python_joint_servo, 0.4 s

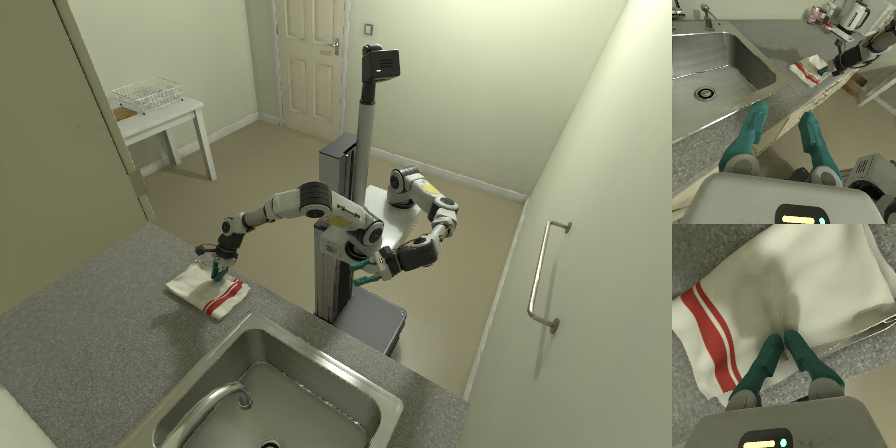R joints 109 40 -42 99 73 45 92, -305 -547 932, -12 -51 -85, -97 23 0, 2. L joints -33 84 103 59 143 -59 -56, 155 -417 1113, -72 -60 -35, -65 76 4, 36. Torso joints 621. Camera 415 -995 1837, -38 66 -65, 85 52 3
right.servo_j([1.911, 0.704, -0.728, 1.721, 1.275, 0.781, 1.599])
right.gripper.move(0.002)
left.servo_j([-0.568, 1.473, 1.802, 1.022, 2.500, -1.027, -0.979])
left.gripper.move(0.036)
torso.move(0.621)

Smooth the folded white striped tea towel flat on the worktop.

right.servo_j([1.939, 0.713, -0.733, 1.701, 1.270, 0.806, 1.591])
right.gripper.move(0.000)
left.servo_j([-0.568, 1.473, 1.801, 1.021, 2.500, -1.027, -0.979])
